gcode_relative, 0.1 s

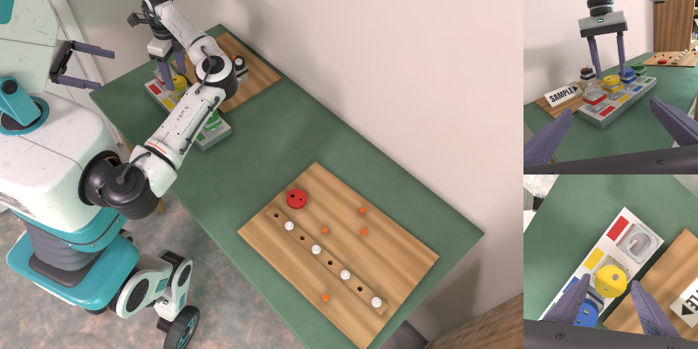R 515 -14 113, 0 0 -100, 100 9 0, 69. L 444 202 119, 33 -92 -21, -94 -33 0, 128. Base. Camera -199 -640 996, 48 23 -84, 43 -90 0

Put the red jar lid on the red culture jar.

T1 G91 G1 X-2.2 Y-6.2 Z4.5 A0.0 B0.0 C1.4 S68.6
